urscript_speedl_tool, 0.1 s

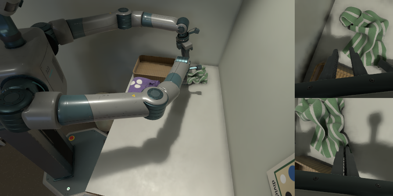R 237 745 814, 25 87 42, -14 46 -88, 3. L 256 680 959, 25 97 7, 33 -1 -94, 31. Base. Camera 772, -1 74 67, 100 1 0

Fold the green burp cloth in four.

speedl(in_tool([-0.006, -0.007, 0.003, 0.00, 0.01, 0.61]), a=5) # right
rq_move(250) # right
speedl(in_tool([-0.027, 0.009, 0.061, -0.08, 0.06, 0.10]), a=5) # left
rq_move(194) # left
set_base([0.000, 0.000, 0.00])
